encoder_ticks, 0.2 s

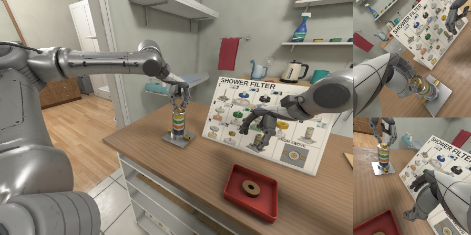R joints 84 40 -50 91 -95 72 -147, 581 67 1004, -16 20 -97, 76 64 0, 68, tips 12 9 134, 26 92 136, 7 93 136, -11 43 71. L joints 124 97 -108 121 99 -55 28, 580 364 1049, 1 0 -100, -94 34 -1, 23, tips 16 -35 132, 26 -74 135, 7 -75 135, -11 -44 68. Torso joints 555. Head 35 28. Camera 129 54 1282, 72 51 -47, 58 -81 0
3007,2499,1475,3084,971,2869,377,68,12,9,134,26,92,136,7,93,136,-11,43,71,3456,3155,824,3429,3172,1423,2370,23,16,-35,132,26,-74,135,7,-75,135,-11,-44,68,555,2452,2365

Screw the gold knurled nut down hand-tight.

3007,2500,1475,3085,970,2869,378,68,11,9,134,26,93,136,7,92,136,-11,44,71,3455,3156,822,3432,3170,1424,2371,45,13,-17,134,26,-80,135,7,-79,135,-11,-43,71,555,2450,2366
